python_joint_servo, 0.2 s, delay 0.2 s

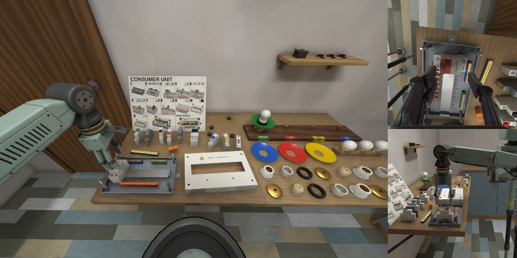R joints -105 106 74 115 69 97 71, 523 292 118, 1 0 -100, 100 10 1, 58. Torso joints 581. Base. Head 0 42. Camera 240 0 517, 74 0 -67, 0 -100 0
arm.servo_j([-1.839, 1.845, 1.293, 2.007, 1.205, 1.689, 1.243])
arm.gripper.move(0.058)
torso.move(0.581)
base.move(0.000, 0.000, 0.000)
head.move(0.001, 0.734)

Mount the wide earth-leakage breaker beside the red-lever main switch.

arm.servo_j([-1.787, 1.923, 1.325, 2.025, 1.151, 1.620, 0.876])
torso.move(0.579)
